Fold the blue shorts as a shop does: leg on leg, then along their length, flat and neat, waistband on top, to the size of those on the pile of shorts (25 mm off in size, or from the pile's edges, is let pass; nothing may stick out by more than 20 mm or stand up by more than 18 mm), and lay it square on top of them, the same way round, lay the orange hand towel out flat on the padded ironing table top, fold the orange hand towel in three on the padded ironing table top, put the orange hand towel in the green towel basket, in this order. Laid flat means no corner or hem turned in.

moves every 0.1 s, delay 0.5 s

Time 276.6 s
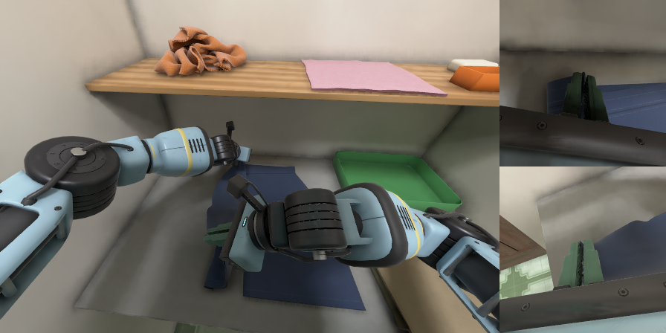C543 R484591291424562520526500597005e596586288 L497614392527562574594500466006e439552294 E497542

hold
L499500500
R499500500 L497500500 B500500498
R497500500499499500500 L494500501 B500500495
R495500499499498500500 L491500501500499499500 B499500493
R494500499500498500500 L488500500500498500500 B499500491
R493500499501498500500 L485500499500498500500 B499500489
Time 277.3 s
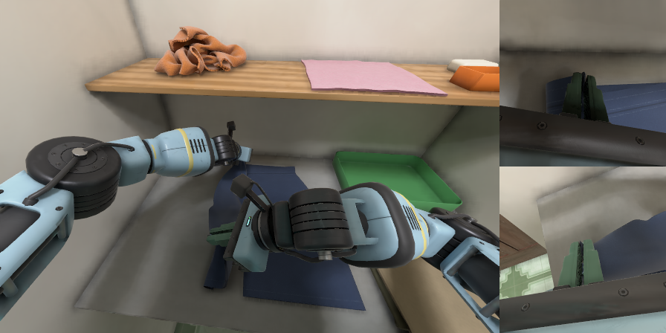C543 R485590291424562520525500597005e597585288 L498614392527562574594500466006e439552294 E497542

R492500499500497500500 L482500500500497500500e488495499 B499501487
R491500498500497500500e493496505 L480501499500497500500e487495499 B499501486
R490500498500497500500 L478500499500497500500 B499501484
R489500498500496500500 L476499499500496500500 B499500482
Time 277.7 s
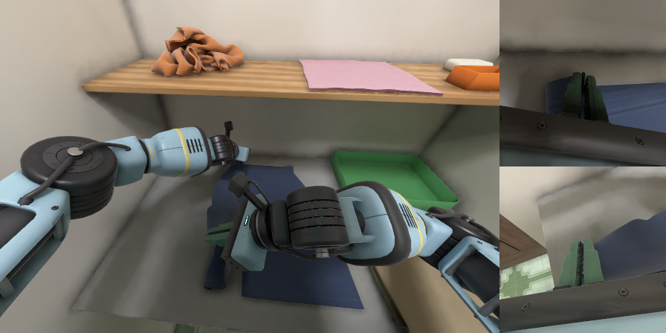C543 R483590291424562518524501597005e596585288 L494614392526562574595499467006e437551294 E497542

R488500497500496500500 L474500498500496500500 B499500480
R488499497500496500500 L472500498500496500500 B499501479
R487500496500495500500 L471500497500495500500e481496496 B499501478
R486500496500495500500 L470500496500495500500 B499501477
